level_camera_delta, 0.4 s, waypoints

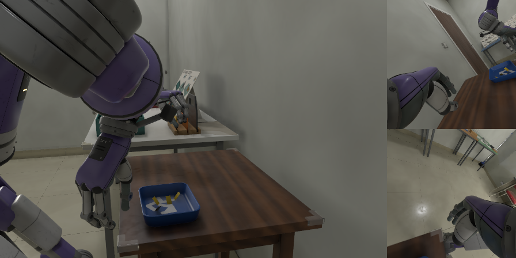R -137 262 476, 8 97 24, -52 25 -82, 29, tips 15 25 124, 24 69 125, 6 69 126, -10 40 66. L -47 192 921, 40 83 -38, -60 56 58, 18, tips 15 -30 124, 23 -63 125, 6 -64 125, -10 -40 66. Base. Camera 331, 0 23 97, 100 0 0

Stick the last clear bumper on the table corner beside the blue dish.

R513449527500500500521t500489500i500511500m500511500r500500500 L500500500499500500532t500516500i500484500m500484500r500500499 B501500500
